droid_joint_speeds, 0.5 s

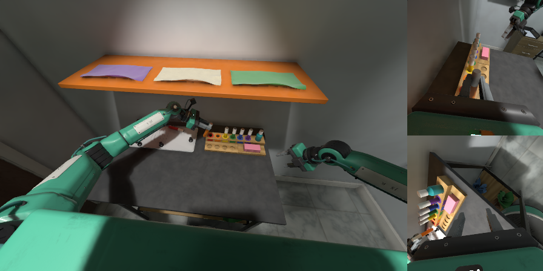R joints 42 76 -63 118 -106 48 85, 513 -342 95, 35 35 -87, -62 -61 -50, 50. L joints 53 31 -59 81 -73 56 -61, 662 32 140, 4 -86 -50, -100 -5 0, 19. Torso joints 661. Base. Head 6 49. Camera 133 7 669, 65 7 -75, 10 -100 0

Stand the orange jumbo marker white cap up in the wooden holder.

[0.00, 0.00, 0.00, 0.00, 0.00, 0.00, 0.00, 0.54, -0.24, -0.23, 0.31, -0.25, 0.38, -0.04, -0.51, 0.89, 0.000, 0.000, 0.000, 0.000, 0.00, 0.00]
